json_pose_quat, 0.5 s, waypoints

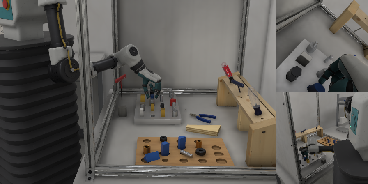R 373 -366 833, 0 0 -100, 68 -74 0, 10, tips 15 29 125, 15 65 125, 6 43 70, -10 41 63, -22 40 57. Base. Camera -684 -1268 1315, 69 65 -32, 68 -73 -1
{"arm": {"position": [0.373, -0.366, 0.833], "rotation": [0.001, 0.932, 0.362, -0.001], "gripper": 0.010, "thumb": [0.015, 0.029, 0.125], "index": [0.015, 0.065, 0.125], "middle": [0.006, 0.043, 0.070], "ring": [-0.010, 0.041, 0.063], "little": [-0.022, 0.040, 0.057]}, "base": [0.000, 0.000, 0.000]}

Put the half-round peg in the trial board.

{"arm": {"position": [0.373, -0.367, 0.854], "gripper": 0.012, "index": [0.015, 0.066, 0.125], "middle": [0.007, 0.043, 0.074], "ring": [-0.010, 0.040, 0.066], "little": [-0.021, 0.040, 0.059]}}
